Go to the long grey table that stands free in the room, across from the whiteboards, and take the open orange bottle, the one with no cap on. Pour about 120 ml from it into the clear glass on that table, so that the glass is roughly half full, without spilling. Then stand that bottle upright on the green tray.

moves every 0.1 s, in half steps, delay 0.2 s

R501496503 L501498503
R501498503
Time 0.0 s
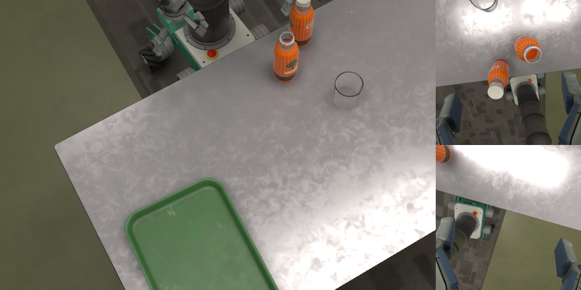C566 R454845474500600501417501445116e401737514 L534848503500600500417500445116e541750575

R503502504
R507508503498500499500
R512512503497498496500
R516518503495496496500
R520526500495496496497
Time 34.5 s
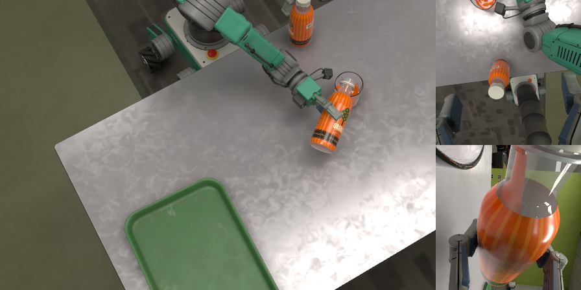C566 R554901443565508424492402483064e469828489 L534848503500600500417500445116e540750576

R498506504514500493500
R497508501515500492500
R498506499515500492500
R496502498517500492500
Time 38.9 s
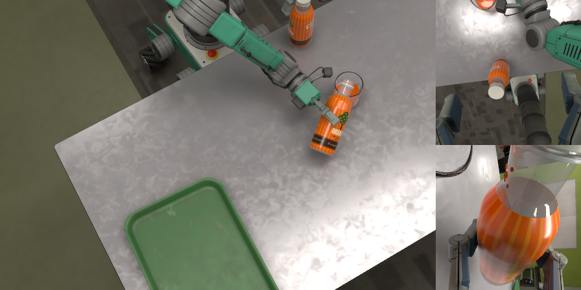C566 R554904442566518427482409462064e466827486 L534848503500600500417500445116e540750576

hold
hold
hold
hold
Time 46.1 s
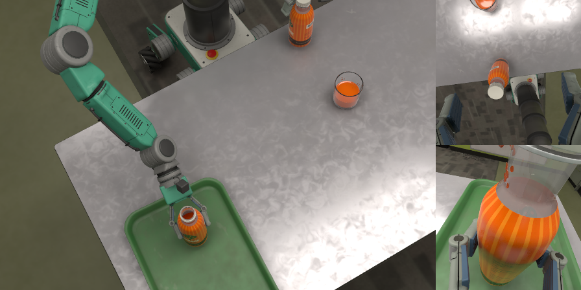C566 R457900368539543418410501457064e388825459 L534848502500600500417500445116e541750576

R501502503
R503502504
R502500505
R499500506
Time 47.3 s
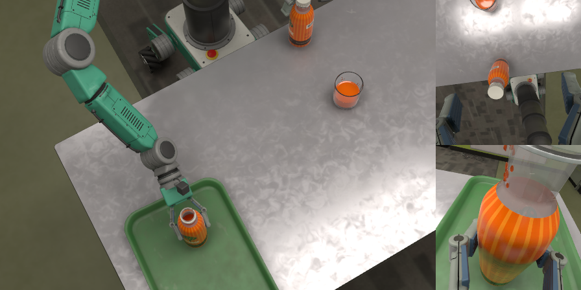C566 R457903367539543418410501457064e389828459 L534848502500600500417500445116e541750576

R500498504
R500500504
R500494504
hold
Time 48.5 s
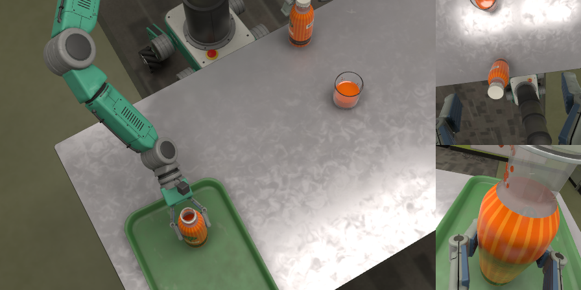C566 R457904367539543418410500457064e389828459 L534848503500600500417500445116e541750576

R501496503499500502540
R501494503499500502540
R501494503498500499519
hold
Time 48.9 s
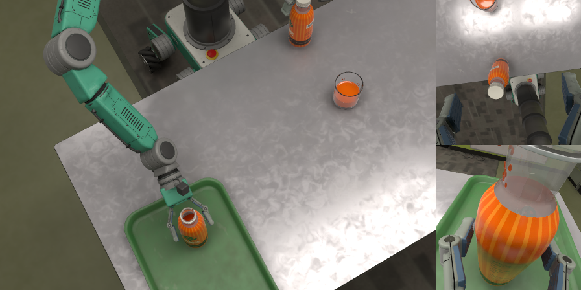C566 R457904367539543418410500457104e389828459 L534848503500600500417500445116e541750576

R500496504500500500500
hold
R502494505
R498492510
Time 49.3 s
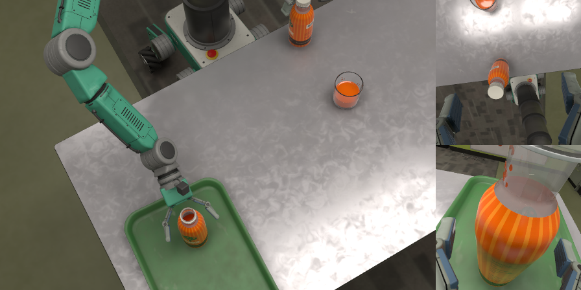C566 R457904367539542418410500457115e389828459 L534848503500600500417500445116e541750576

R495488515
R488482525
R486478535
R481472544
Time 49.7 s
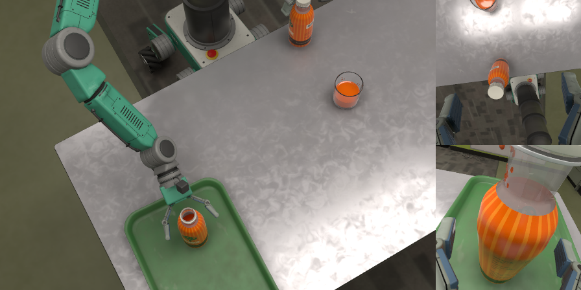C566 R457903369539543418410500457115e386826459 L534848503500600500417500445116e541750576

R480470548
R476466551
R475462552
R477458553
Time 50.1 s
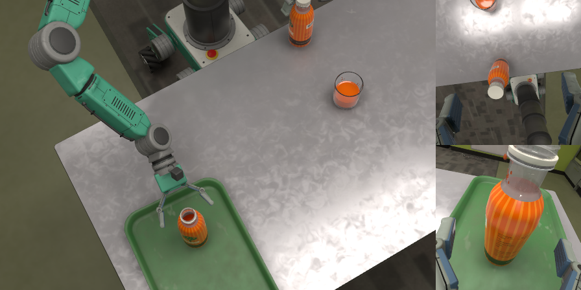C566 R453898378539543418410500457115e377820461 L534848503500600500417500445116e541750576

R478456552e449478518
R480458548e454484518
R481460544e458486518
R486462540
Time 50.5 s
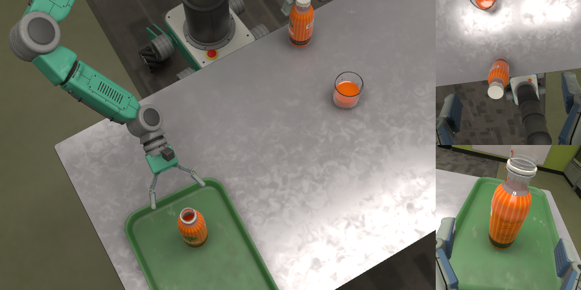C566 R448890388539543418410500457115e366815465 L534848503500600500417500445116e541750576

R487464536
R488468530
R489472524
R494480517
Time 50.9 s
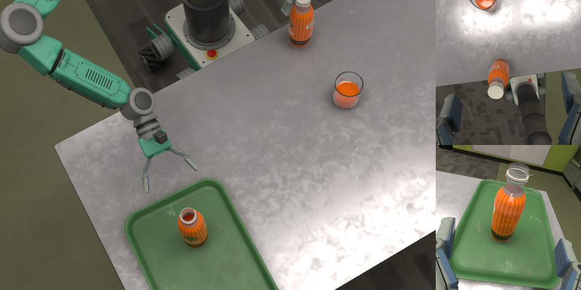C566 R444883396539543418410500457115e359812469 L534848503500600500417500445116e541750576

R497486512
R499490506
hold
hold
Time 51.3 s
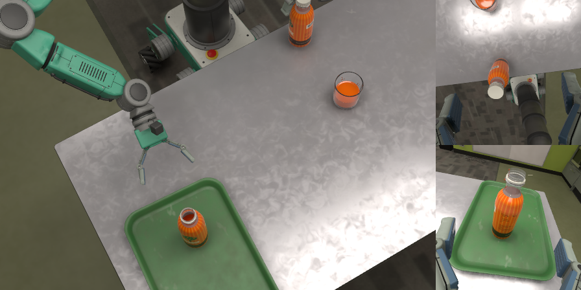C566 R443880398539543418410500457115e357811470 L534848503500600500417500445116e541750576

hold
hold
R501496503
R501498503
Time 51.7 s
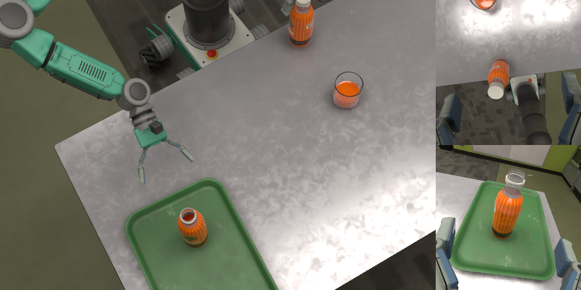C566 R443880398539543418410500457115e357811470 L534848503500600500417500445116e541750576

hold
hold
hold
hold
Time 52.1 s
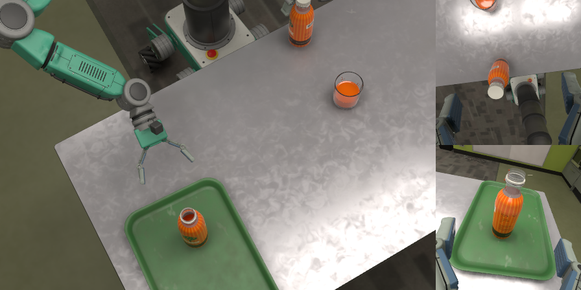C566 R443881398539543418410500457115e357811470 L534848503500600500417500445116e541750576

hold
hold
hold
hold
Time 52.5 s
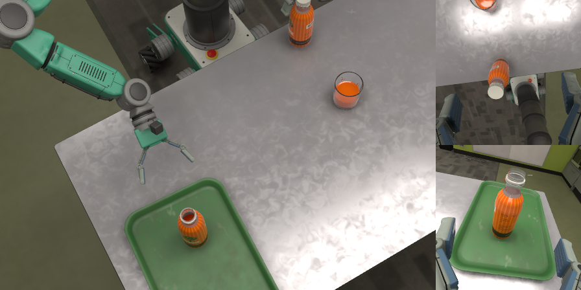C566 R443881398539543418410500457115e357811470 L534848503500600500417500445116e541750576

hold
hold
hold
hold
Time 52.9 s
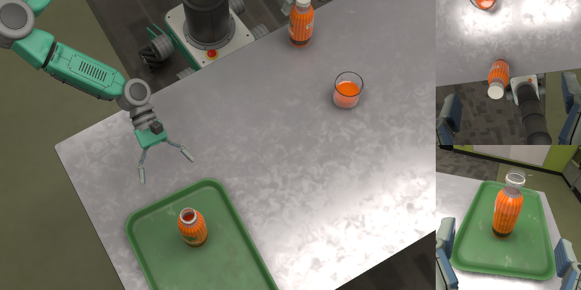C566 R443881398539543418410500457116e357811470 L534848503500600500417500445116e541750576

hold
hold
hold
hold
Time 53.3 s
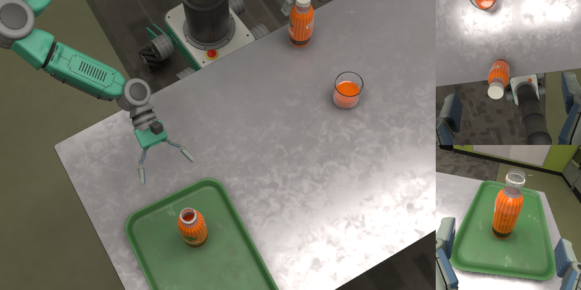C566 R443881398539543418410500457116e357811470 L534848503500600500417500445116e541750576

hold
hold
hold
hold
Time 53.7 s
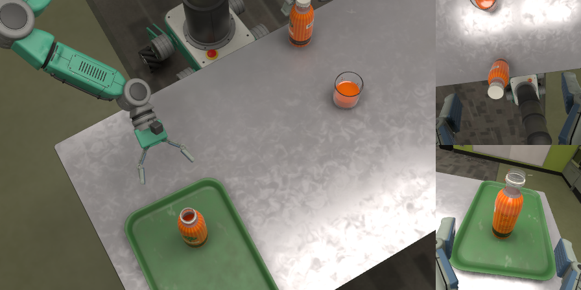C566 R443881398539543418410500457116e357811470 L534848503500600500417500445116e541750576

done
